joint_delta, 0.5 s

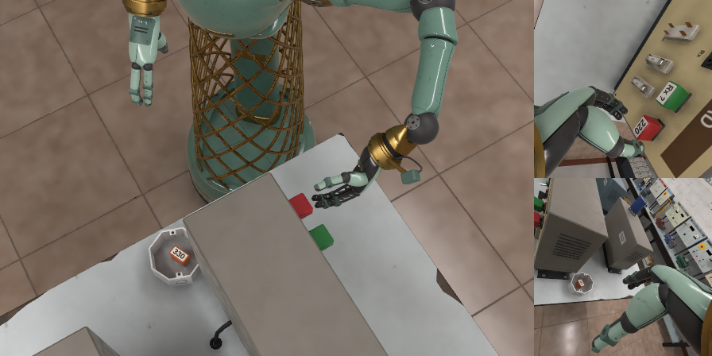R joints 170 1 45 80 -34 -67 49, 379 -13 1140, 0 0 -100, 100 0 0, 81, tips 13 -10 103, 18 89 104, 3 90 105. L joints 155 64 8 85 -9 -52 95, 456 284 995, 57 -82 -1, -3 -3 100, 46, tips 12 -10 104, 18 -69 105, 4 -69 105. Torso joints 623. Camera 933 344 2152, -38 -12 -92, -26 97 -2

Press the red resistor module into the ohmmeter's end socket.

L612535412519462470508522t500515500i500486500m500486500
